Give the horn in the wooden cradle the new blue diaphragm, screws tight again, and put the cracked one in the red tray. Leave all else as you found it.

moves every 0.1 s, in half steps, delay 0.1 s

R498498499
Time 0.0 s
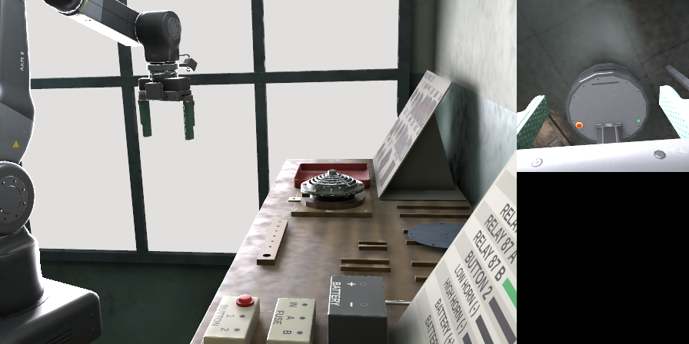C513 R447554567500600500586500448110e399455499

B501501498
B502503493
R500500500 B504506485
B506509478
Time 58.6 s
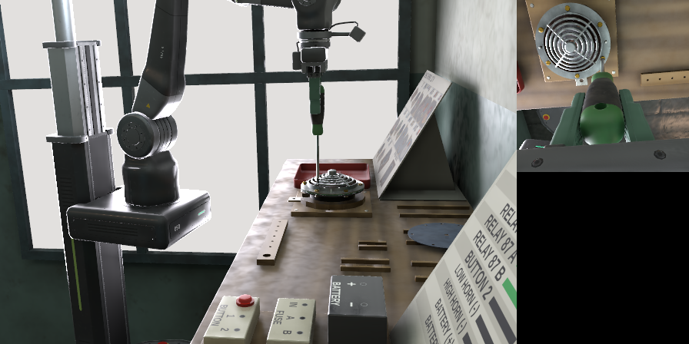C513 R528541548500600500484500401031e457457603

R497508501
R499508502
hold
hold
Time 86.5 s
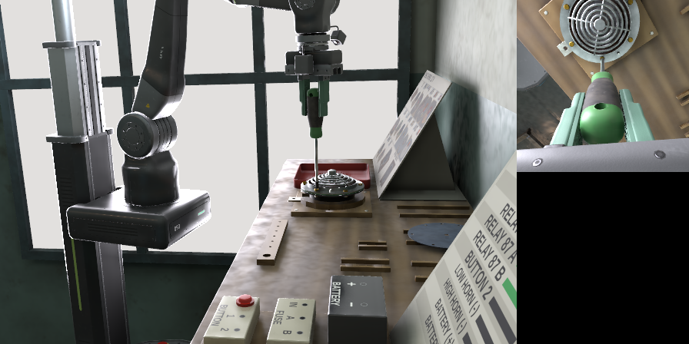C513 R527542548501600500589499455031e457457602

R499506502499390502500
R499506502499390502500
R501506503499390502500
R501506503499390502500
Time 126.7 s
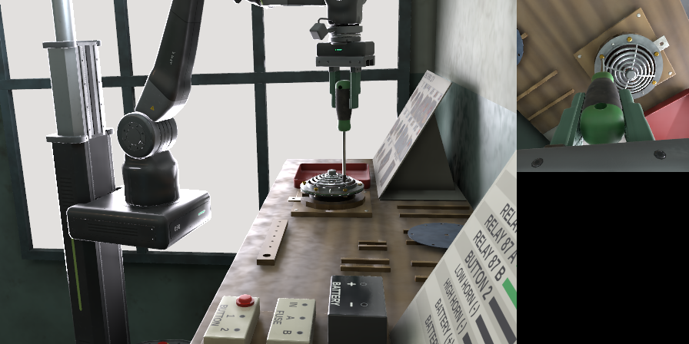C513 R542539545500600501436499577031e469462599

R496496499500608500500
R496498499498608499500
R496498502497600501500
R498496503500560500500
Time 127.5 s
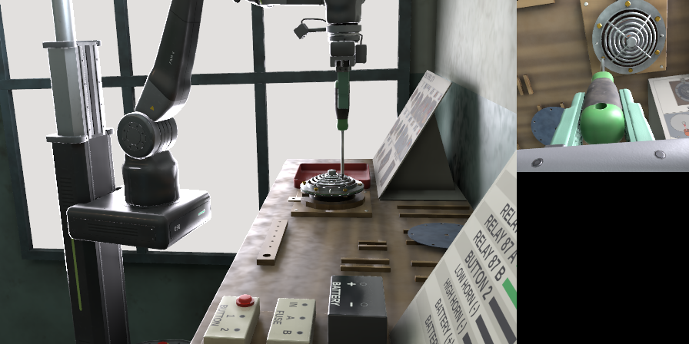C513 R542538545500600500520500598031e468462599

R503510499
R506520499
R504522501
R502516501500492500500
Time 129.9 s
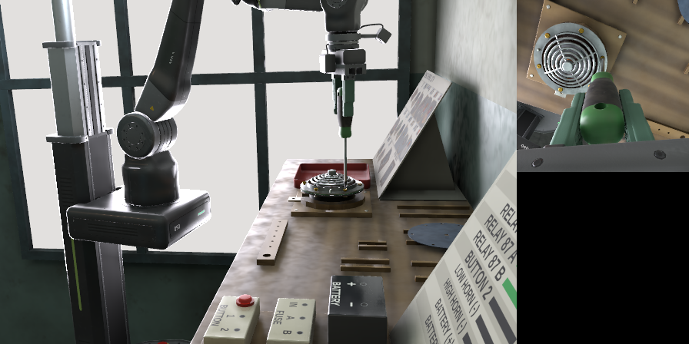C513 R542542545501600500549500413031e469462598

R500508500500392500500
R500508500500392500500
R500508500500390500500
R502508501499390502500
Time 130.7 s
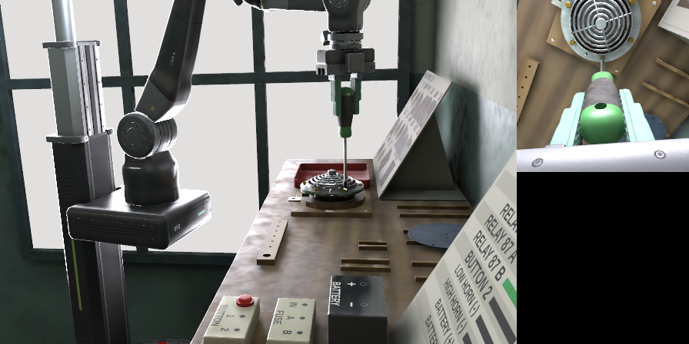C513 R543542545500600500582500557031e470463598

R499498502500438500500
R496490502500486500500
R497488501500542500500
R496490499500586500500
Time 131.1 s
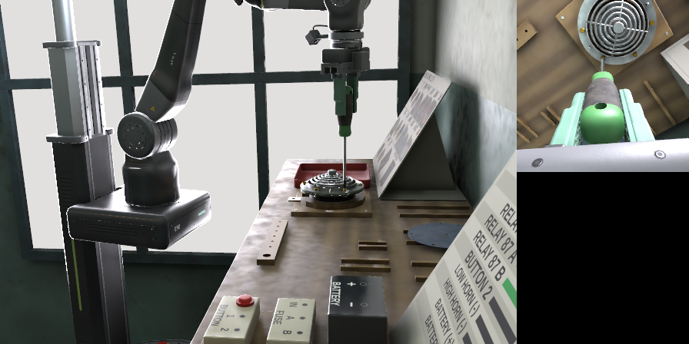C513 R543541545500600500575500566031e469463598

R496496499500604500500
R496498499500606500500
R496500502500606500500
R496498502500608500500
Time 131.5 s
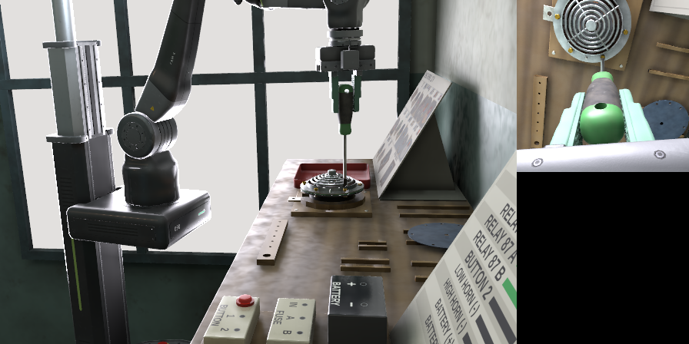C513 R542541544500600500600500492031e469463598

R496498502499608502500
R496498502499606502500
R495500504500606500500
R495498504500608500500
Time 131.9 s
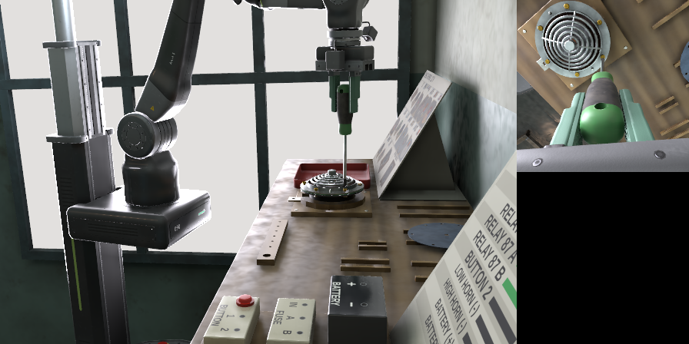C513 R542541545500600500562500421031e469462598

R498498503500608500500
R498498503500608500500
R497500505500608500500
R497498505500608500500
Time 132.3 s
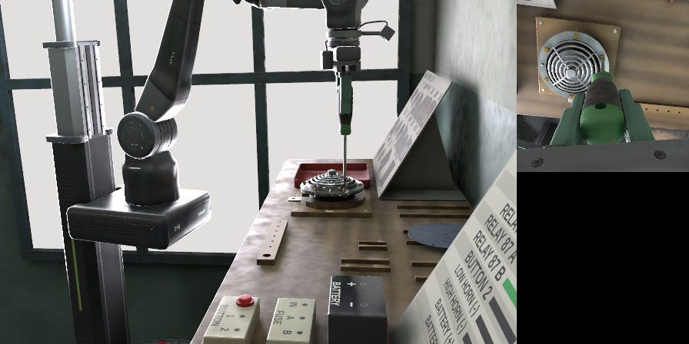C513 R542541545500600500483500401031e468462598

R499498504500606500500
R501498503500606500500
R501498503500608500500
R501498503498608499500
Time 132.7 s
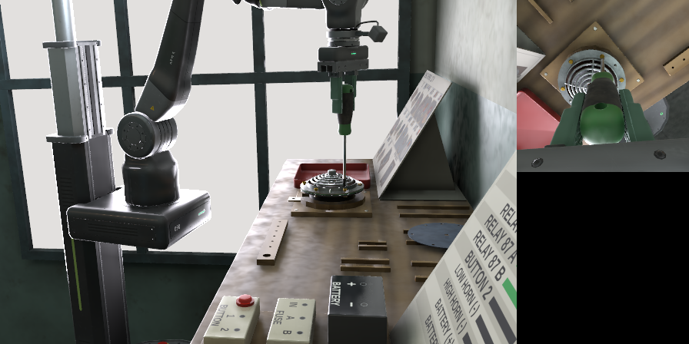C513 R542541546499600500416500446031e469462599

R501498503498608499500
R501498503500608500500
R502498501501608498500
R502498501500608500500
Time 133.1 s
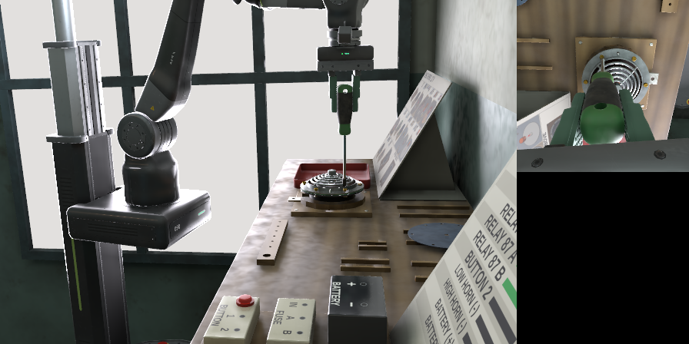C513 R543541546500600500403500525031e469462599

R500498500500608500500
R500500500500606500500
R500498500500606500500
R501498498498608499500
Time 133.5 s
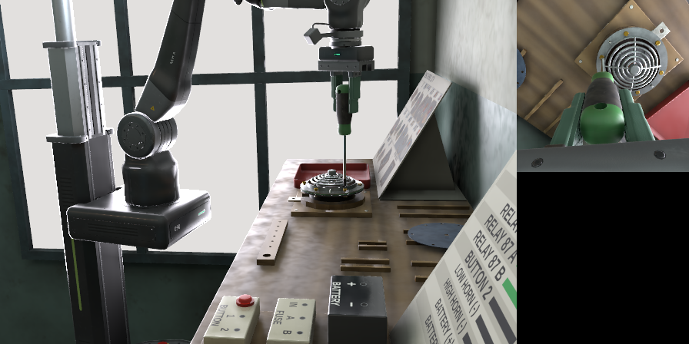C513 R543541546500600501453499588031e469463598

R499498497498608499500
R498498499500600500500
R498506499500562500500
R498514499500514500500
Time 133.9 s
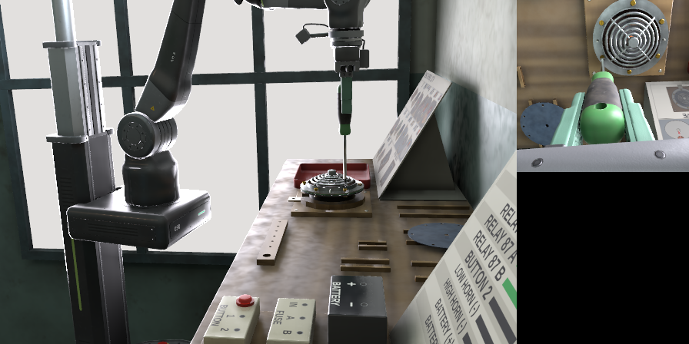C513 R543541545500600500519500598031e470463598

R499510502500458500500
R498506503500412500500
R497506505500394500500
R495506504500390500500
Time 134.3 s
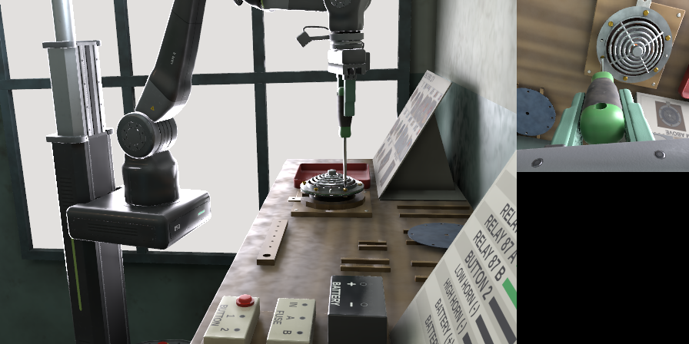C513 R543542545500600500467500594031e470463598

R495506504500390500500
R496506502500390500500
R496506502499390502500
R496506502499398502500
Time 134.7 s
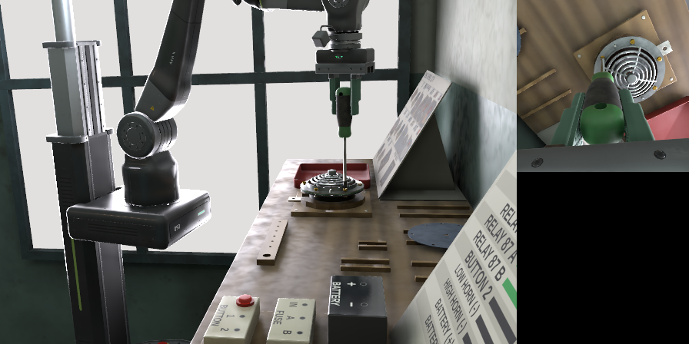C513 R543542546500600500408500539031e469463598

R496506502500436500500
R497506501
hold
hold
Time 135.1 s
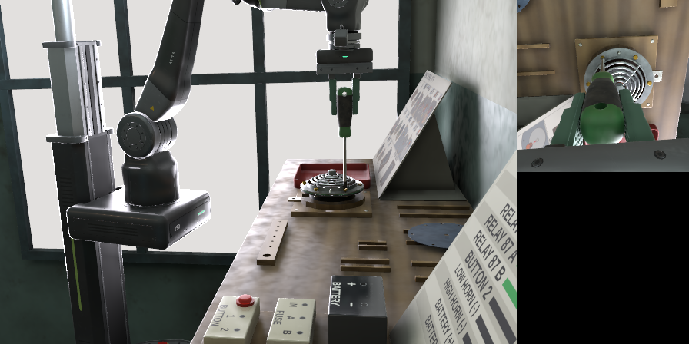C513 R542542546500600500401500512031e469462598

R497506501500452500500
R494506501500406500500
R494506501500392500500
R496506499499392502500
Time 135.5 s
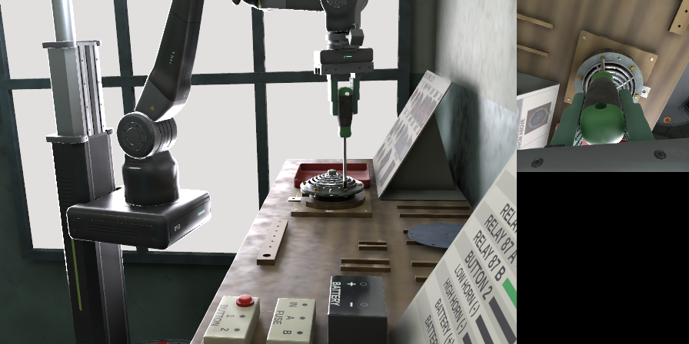C513 R542542546501600500409500458031e468462599

R497506501499390502500
R497506498499390502500
R497506498500390500500
R497506498500390500500
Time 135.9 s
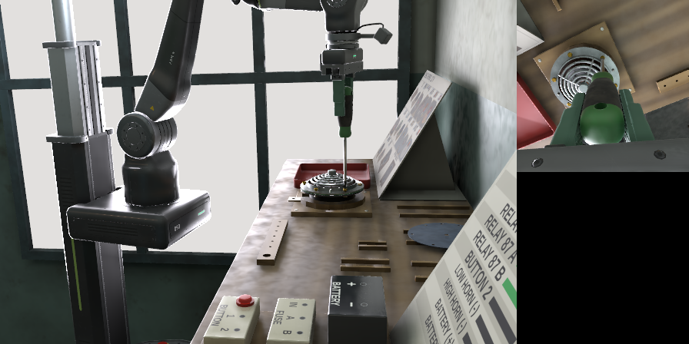C513 R542542545501600500469500405031e468462598

R498506499499390502500
R498506499499390502500
R498506499499390502500
R500506500499390502500
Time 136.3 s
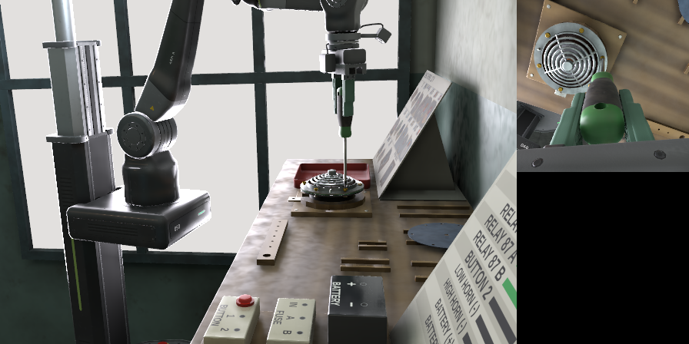C513 R542542545501600500549500413031e469462598

R500506500499390502500
R500506500500390500500
R502506501500390500500
R502506501499390502500
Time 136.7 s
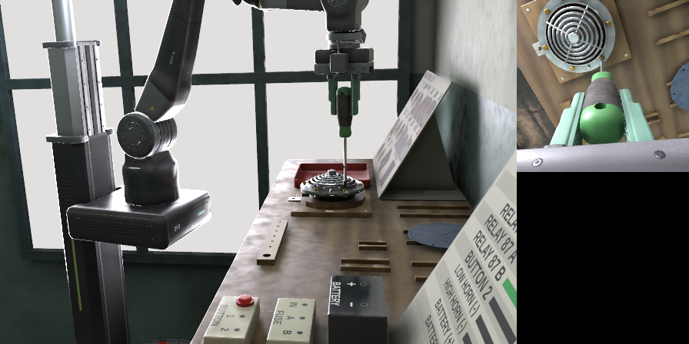C513 R542542544501600500597499478031e469463598

R503506502499390502500
R502506501500392500500
R501506503500390500500
R499506504500398500500
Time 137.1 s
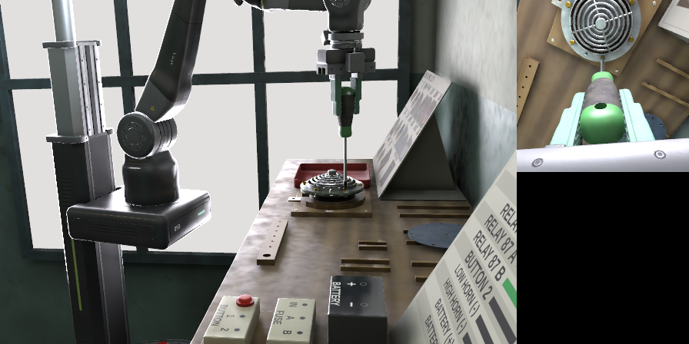C513 R543542544500600500582500557031e470463598

R499506504500436500500
hold
hold
R499506502500498500500
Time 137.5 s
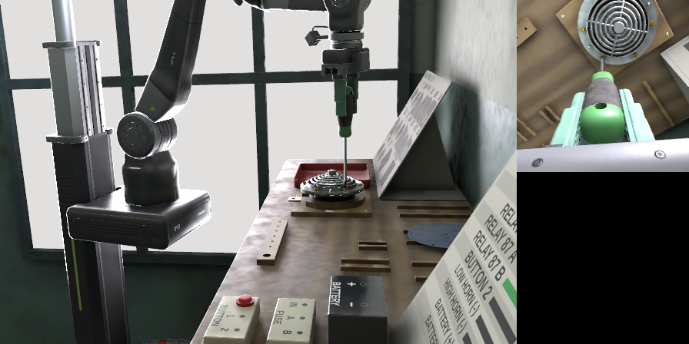C513 R543542545500600500564500577031e470463598

hold
R499498502
R497490501500506500500
R497484501500542500500
R494484501500578500500
R495488504500594500500
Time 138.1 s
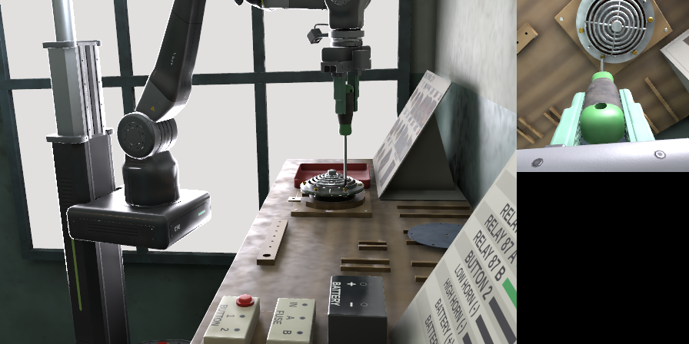C513 R543540545500600500579500561031e469463598

R495490504500598500500
R497490505500598500500
R498492506500592500500
R499494504500556500500
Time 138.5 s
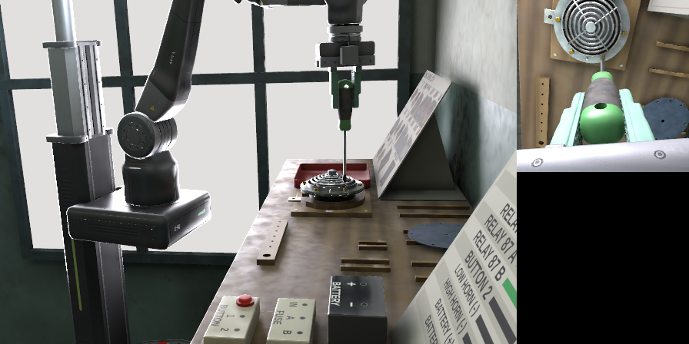C513 R542538545500600500600500491031e468462599

R499498502500518500500
hold
hold
R497498501500500500500
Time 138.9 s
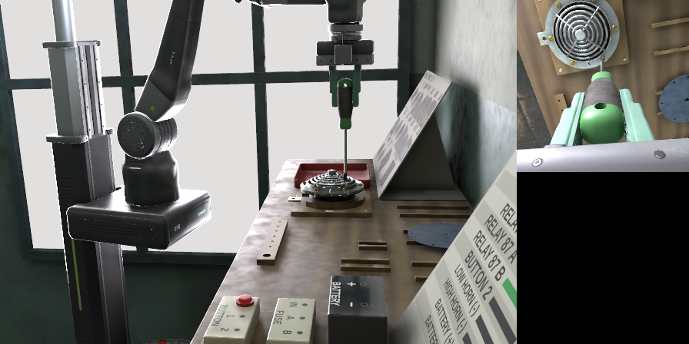C513 R542538546500600500597500475031e469462599

hold
hold
R497498501
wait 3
R497510498
R496520492
R497522493
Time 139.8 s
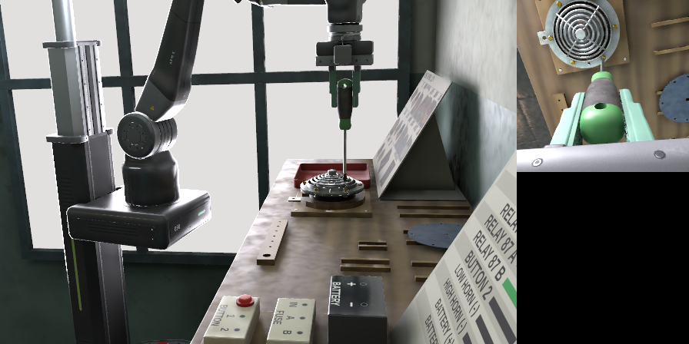C513 R542540545500600500597500475031e469463598

R498516499500494500500
R499508502498460499500
R502508501500424500500
R502508501500406500500
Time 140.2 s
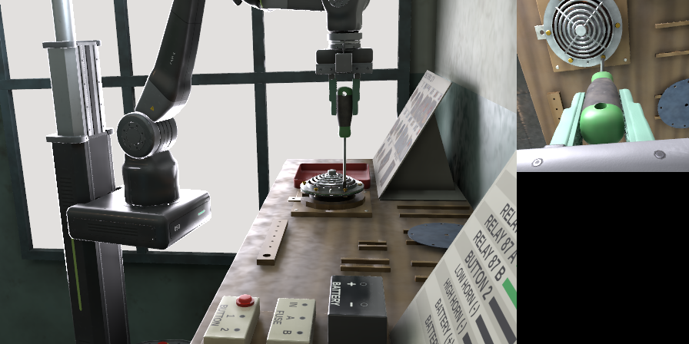C513 R542542544500600500600500496031e470463597

R502508501500402500500
R501508503500404500500
R502506504500410500500
R499498504500444500500
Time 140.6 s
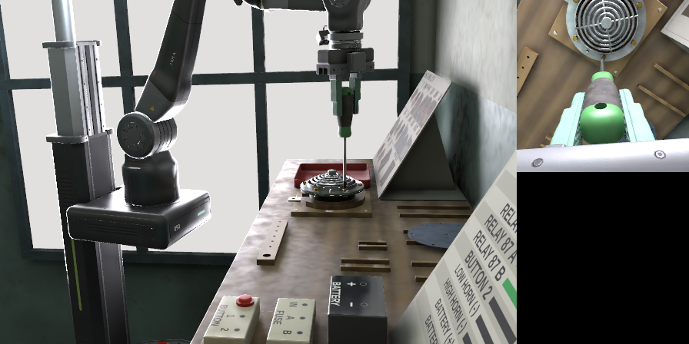C513 R543542544500600500578500563031e470463598

R499488502500488500500
R502482501500544500500
R506482499500590500500
R512486504500608500500
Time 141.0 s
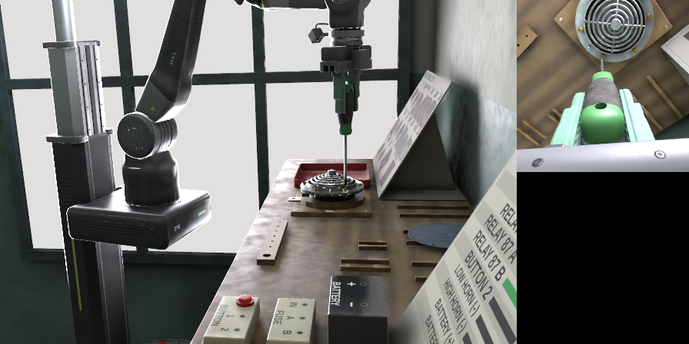C513 R543540544500600500583500556031e470463598

R518488510500610500500
R522490520500612500500
R523492526500612500500
R522494532500612500500
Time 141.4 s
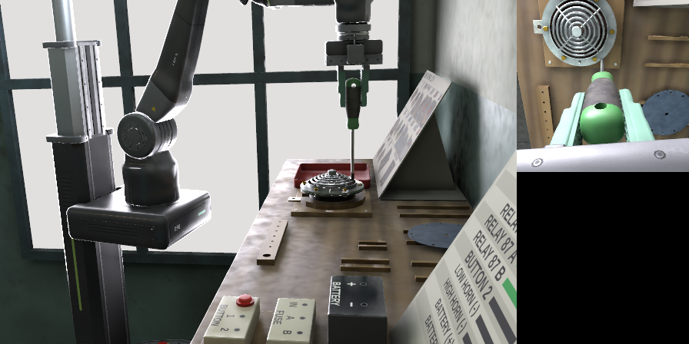C513 R548538547500600500597500474031e473464599

R518498537500612500500
R514500536500612500500
R508502530500612500500
R505504521500612500500
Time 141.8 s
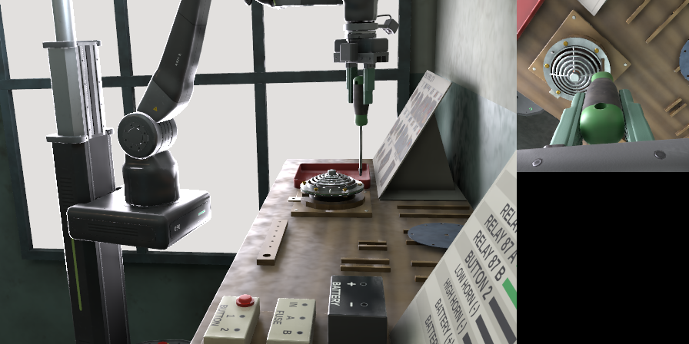C513 R552538555500600500543500410031e473464601

R501506513500604500500
R498504506501564498500
R499500502501522498500
hold
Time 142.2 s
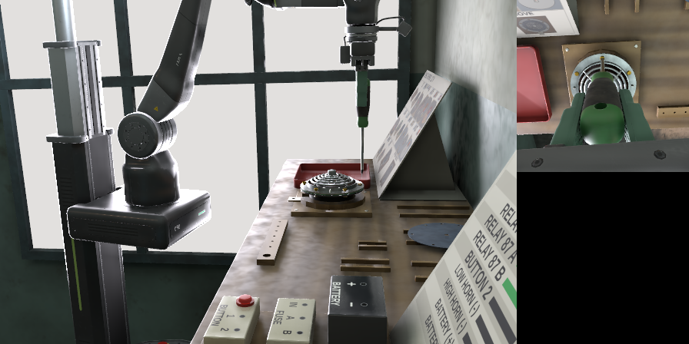C513 R553539557500600500484500401031e473464602

hold
R496506502500496500500
R493512503500494500500
R494512501
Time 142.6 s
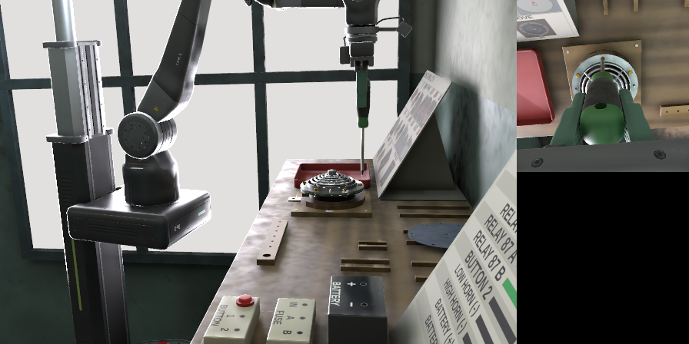C513 R553540557500600500485500401031e473464602

R496510502
R496508502
R497506501
hold
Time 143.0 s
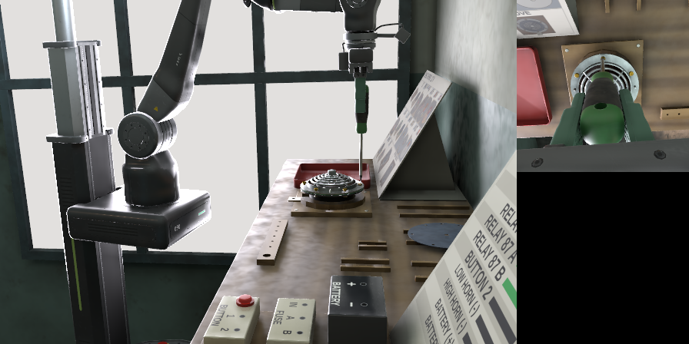C513 R552542557500600500486500401031e474464602

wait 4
R497500501
hold
R494500501
R493500503
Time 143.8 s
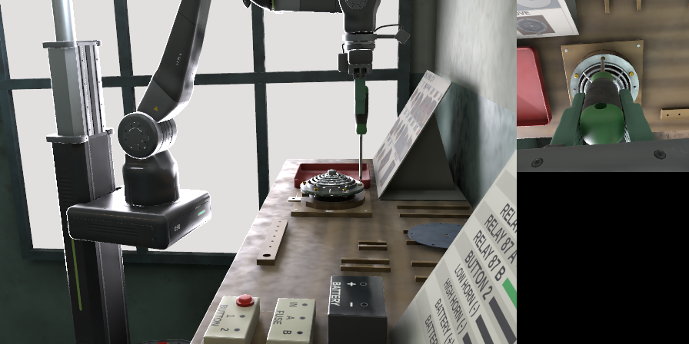C513 R552543557501600500486500401031e473464602

R492500502
R493500503499498502500
R494500501501494503500
R498500499499490504500
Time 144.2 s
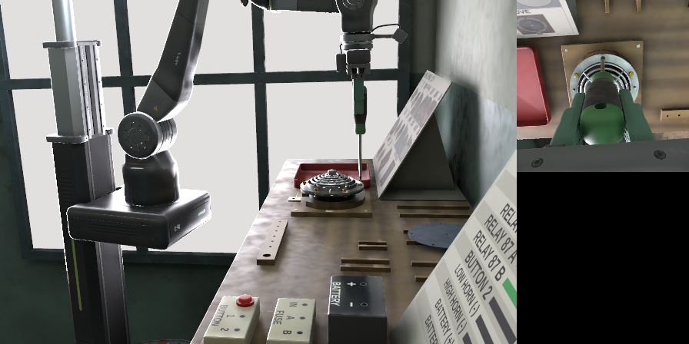C513 R551543557501600500488500401031e472463602

R501500498501492503500
R503500499
R503500499
R503500499498502499500
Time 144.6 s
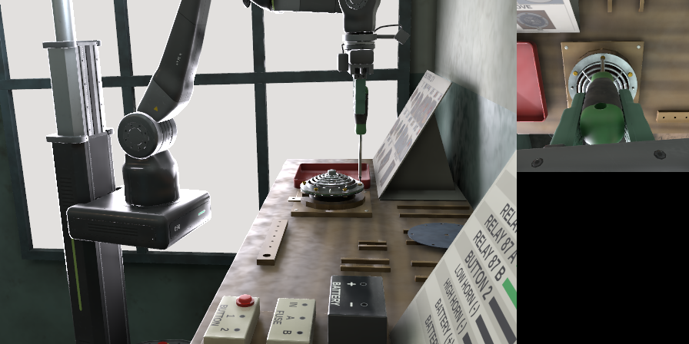C513 R552543557499600500492500400031e474464602

R500500500498512499500
R499500502498522499500
R496500502499516497500
R493498503
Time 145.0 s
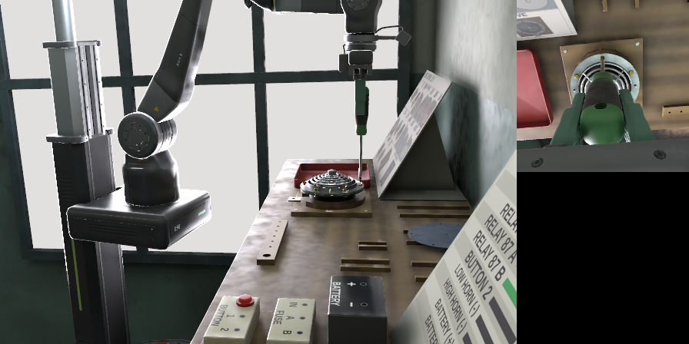C513 R552543557500600500481500402031e474464602

R493498503
hold
R499500502499494502500
R501502498501488503500
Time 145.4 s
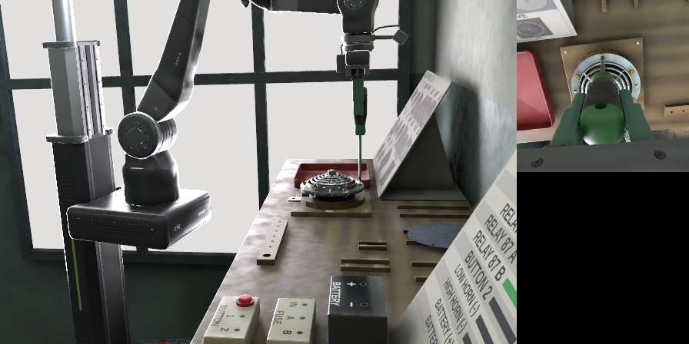C513 R552543557500600500483500402031e473464602

R501502498
R500502500500498500500
hold
hold
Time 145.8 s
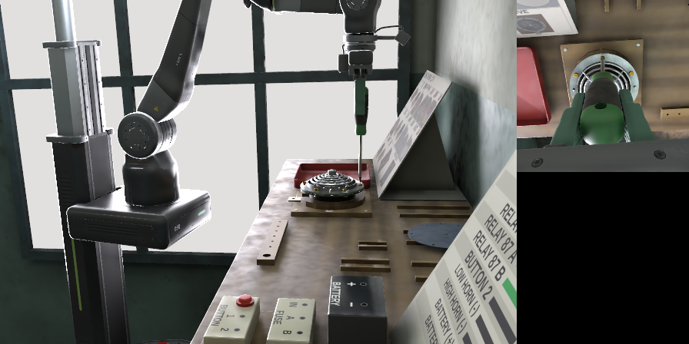C513 R552543557500600500486500401031e474464602

hold
R499504502
R500506500500492500500
R500506500500452500500
R499506497501412498500
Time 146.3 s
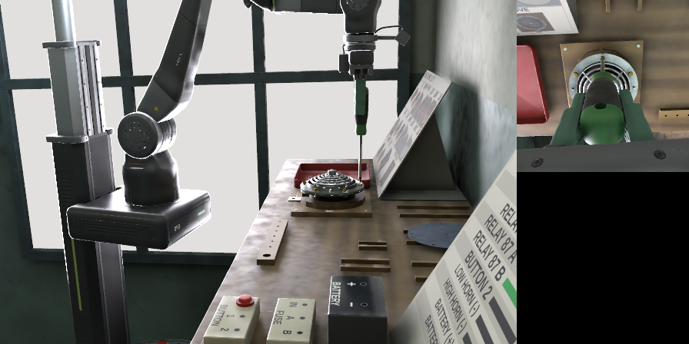C513 R552543557499600500502500400031e474464602

R501506498501394498500
R502506501501388498500
R502504501499388497500
R502504501501388498500
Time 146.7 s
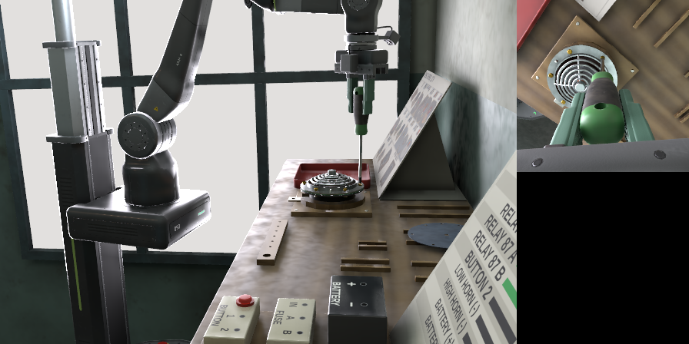C513 R552543557499600500575500434031e474464602

R501504503501388498500
R501502503501390498500
R499502504501390498500
R499504504503388499500
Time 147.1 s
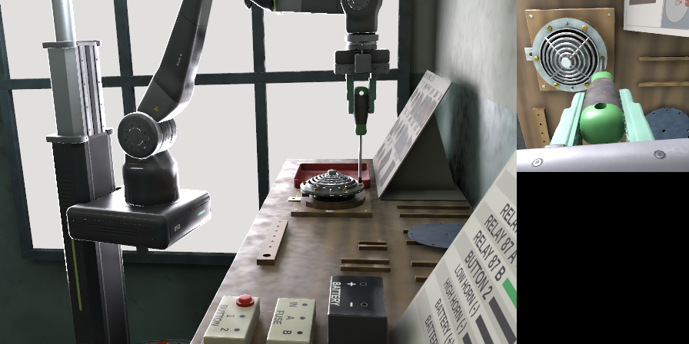C513 R552543556500600500599500512031e474464602

R498504503503388499500
R498502503503396499500
R498494503502436501500
R496488502502486501500
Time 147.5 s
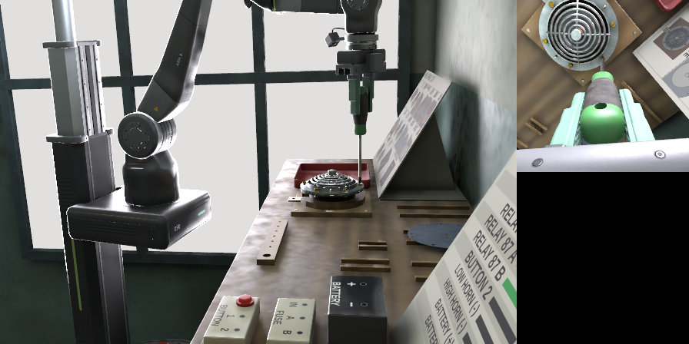C513 R553543557500600500569500573031e474464602

R496486502500544500500
R496488502500590500500
R497492501500608500500
R498496499500612500500
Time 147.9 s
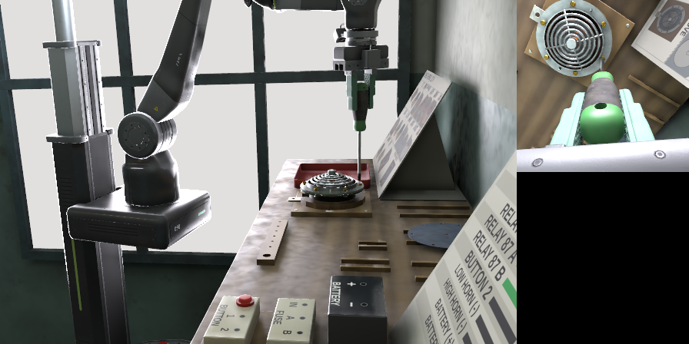C513 R552541557500600500597500525031e474464602

R497496501500612500500
R497496501500612500500
R497496501500612500500
R499498502500612500500
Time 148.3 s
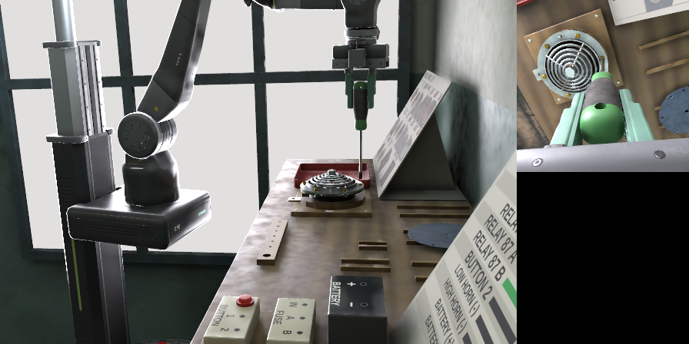C513 R552540557500600500582500443031e473464602

R499498502500614500500
R497498501500614500500
R497496501500612500500
R497496501500612500500
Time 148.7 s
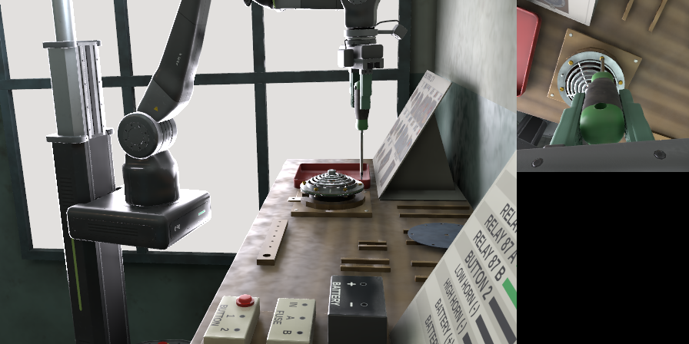C513 R552540557500600500509500400031e473464602

R499496502500612500500
R499496502500612500500
R499496502500614500500
R499496502500614500500
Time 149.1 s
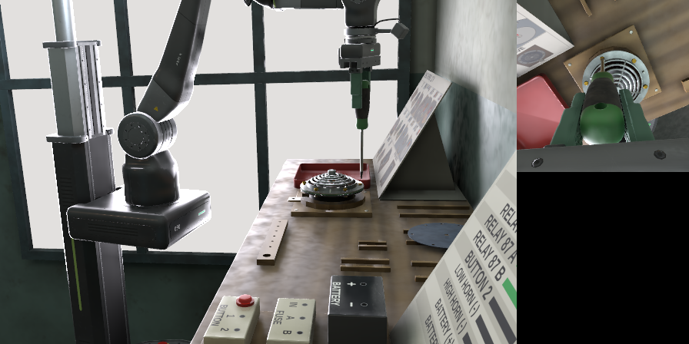C513 R553540557500600500430500429031e473464602

R499496502500612500500
R498496503500612500500
R498496503500612500500
R497496501500612500500
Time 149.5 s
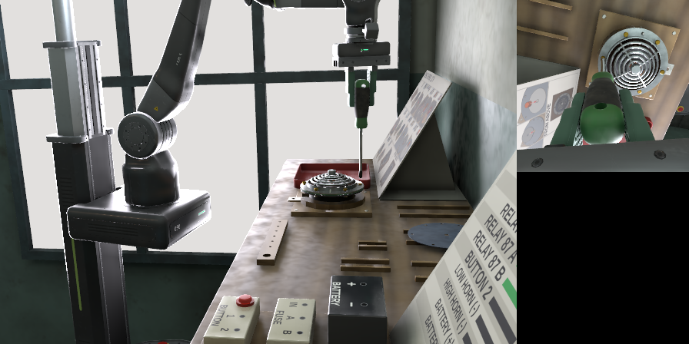C513 R553539557499600500400499507031e473464602

R498496499500614500500
R497498501498614499500
R496498499498612499500
R494496501500612500500
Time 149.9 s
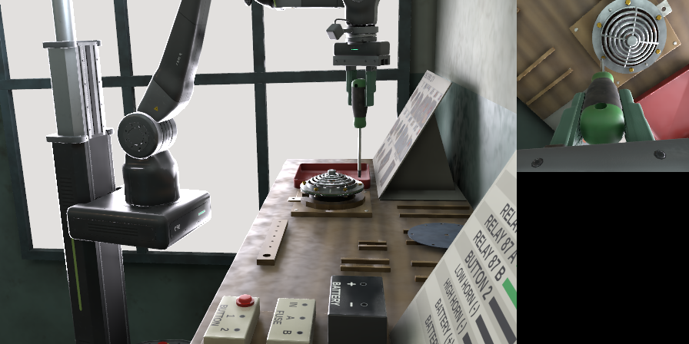C513 R552539557500600500441500581031e473464602

R494496501500614500500
R493498503498606499500
R496498502498564499500
R499498502500522500500
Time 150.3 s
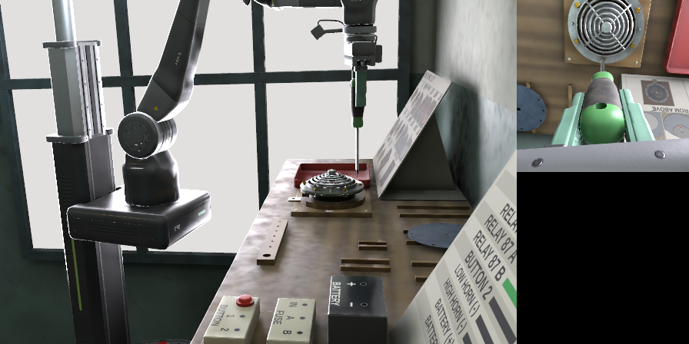C513 R551539557500600500508500600031e472463603

R499498502
R497498501
R497498501
R502508501
R504520501
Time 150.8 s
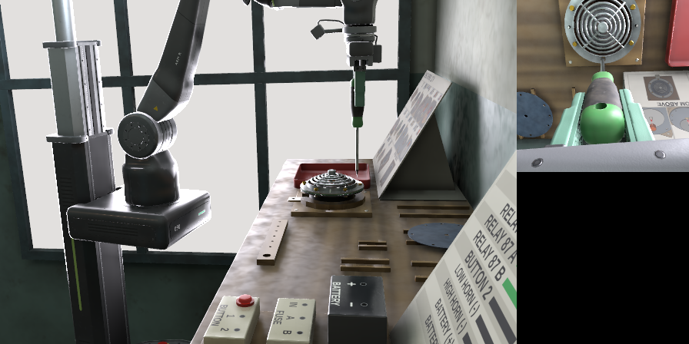C513 R552539557500600500510500599031e473464602

R504520501
R502514501500492500500
R498508503500454500500
R498506503500414500500
